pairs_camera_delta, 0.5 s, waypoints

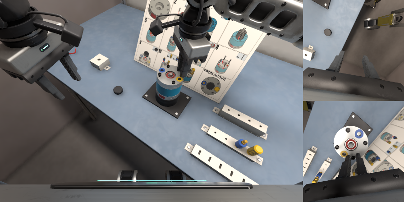R 94 -94 415, 0 54 84, -23 -82 53, 16. L -199 -38 317, 0 54 84, -36 78 -50, 50. Base. Head 0 57. Camera 441, 0 -54 -84

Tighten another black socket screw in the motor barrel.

R: position x=+0 y=+0 z=+0 rotation rx=+0.0 ry=-0.1 rz=-0.1 grip=-4 | L: position x=+0 y=+0 z=+0 | base forward=+0 left=+0 turn_left=+0.0 | head pan=+0.0 tilt=-0.1
